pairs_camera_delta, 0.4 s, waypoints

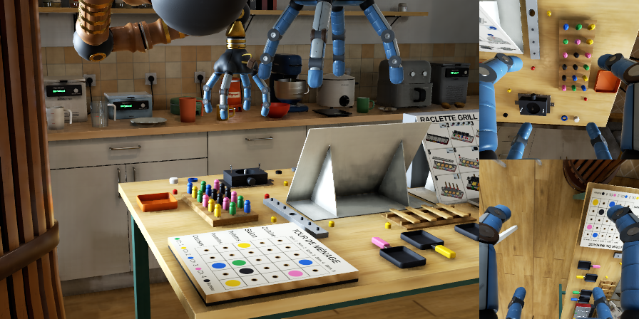R 148 -146 957, -1 97 23, 32 -21 92, 195, tips 0 -110 179, 109 0 179, 0 109 179, -109 0 179. L -10 -153 1743, 0 97 23, -37 21 -91, 163, tips 0 93 179, 89 0 179, 0 -89 179, -89 0 179. Camera 551, 0 -97 -23

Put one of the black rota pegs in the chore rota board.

R: position x=+0 y=+0 z=+0 rotation rx=+0.0 ry=-0.1 rz=+0.0 | L: position x=-17 y=+30 z=-15 rotation rx=-0.3 ry=+16.0 rz=+3.8 grip=-29 thumb thumb_x=+0 thumb_y=-13 thumb_z=+0 index index_x=-18 index_y=+0 index_z=+0 middle middle_x=+0 middle_y=+18 middle_z=+0 ring ring_x=+18 ring_y=+0 ring_z=+0
